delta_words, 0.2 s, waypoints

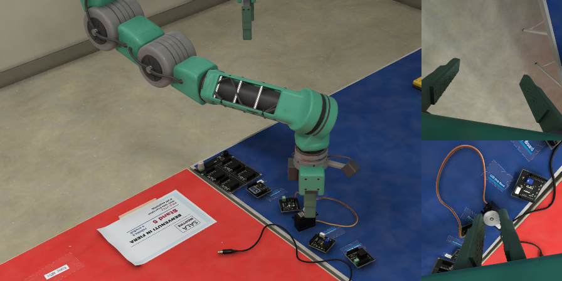R 150 962 1116, 0 100 0, -7 0 -100, 24. L 54 815 1710, 0 100 0, -10 0 -99, 104. Base. Camera 1748, -3 57 82, 100 6 0

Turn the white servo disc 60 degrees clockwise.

R left 3 down 9 away 3 cw 1 close 10 L away 1 B500500500
